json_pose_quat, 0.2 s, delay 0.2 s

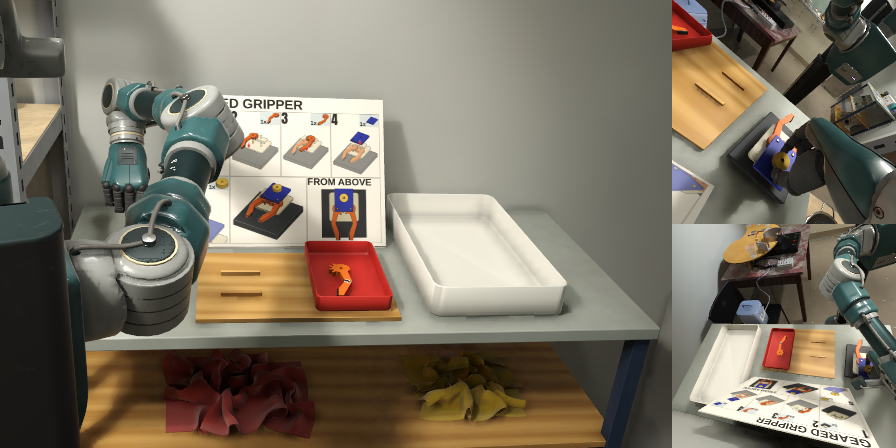R 565 -278 85, 0 0 -100, -96 27 0, 11, tips 15 30 124, 15 67 125, 6 45 63, -10 43 56, -22 42 51. Base. Camera -683 12 656, 80 -44 -41, -46 -89 7
{"arm": {"position": [0.565, -0.278, 0.085], "rotation": [0.000, -0.605, 0.796, -0.003], "gripper": 0.011, "thumb": [0.015, 0.030, 0.124], "index": [0.015, 0.067, 0.125], "middle": [0.006, 0.045, 0.063], "ring": [-0.010, 0.043, 0.056], "little": [-0.022, 0.042, 0.051]}, "base": [0.000, 0.000, 0.000]}

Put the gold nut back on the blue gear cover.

{"arm": {"position": [0.564, -0.278, 0.084], "rotation": [-0.001, -0.444, 0.896, -0.003], "gripper": 0.000, "thumb": [0.015, 0.046, 0.119], "index": [0.017, 0.051, 0.120], "ring": [-0.011, 0.043, 0.056]}}
